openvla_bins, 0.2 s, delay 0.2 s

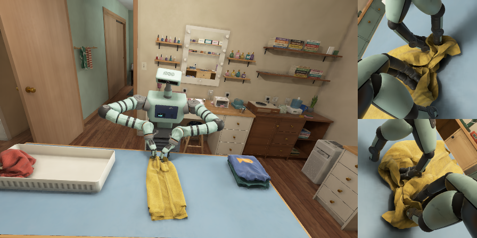R -176 250 1085, -9 93 37, 48 36 -80, 0, tips 14 38 101, 18 51 105, 2 48 104. L -94 270 1086, -11 91 40, 64 -24 73, 40, tips 12 -13 104, 18 -66 105, 3 -64 104. Base. Camera 1514, 11 -91 -41

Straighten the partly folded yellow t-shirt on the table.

128 128 128 128 128 128 0 128 128 128 128 128 128 128 128 128 128 128 128 128 128 128 101 129 122 128 128 131 128 128 131 127 128 128 128
